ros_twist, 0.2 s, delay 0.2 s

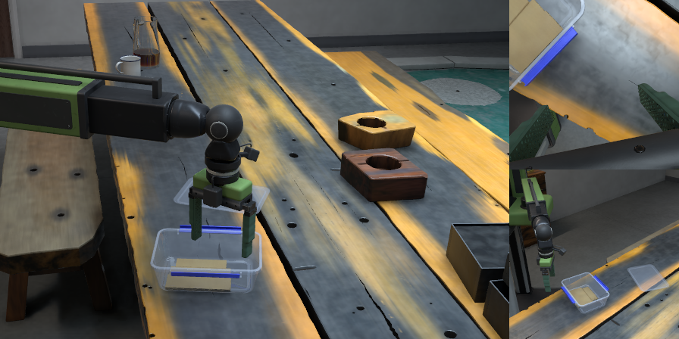R 249 -624 213, 0 0 -100, 0 -100 0, 110. Camera -810 -1292 969, 79 44 -43, 51 -86 4

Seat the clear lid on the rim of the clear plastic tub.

twist: {linear: {x: 0.279, y: 0.053, z: 0.010}, angular: {x: -0.25, y: -0.21, z: -0.13}}
gripper: {position: 0.110}
